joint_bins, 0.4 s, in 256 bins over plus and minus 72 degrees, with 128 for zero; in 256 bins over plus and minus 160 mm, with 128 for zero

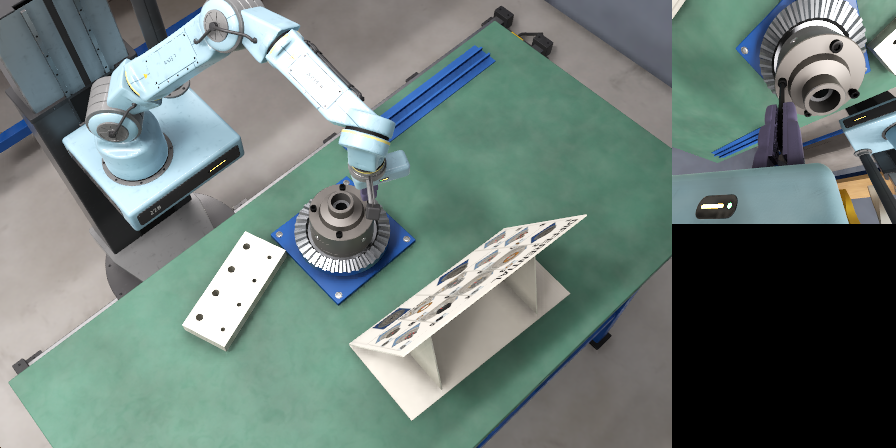R joints -49 44 -48 74 -121 -91 52, 599 235 192, 0 0 -100, -40 -92 0, 5. Torso joints 490. Base. Camera 1176 -290 1453, -39 30 -87, 66 75 -4

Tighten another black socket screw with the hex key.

133 125 140 127 118 132 56 0 128 128 128 128
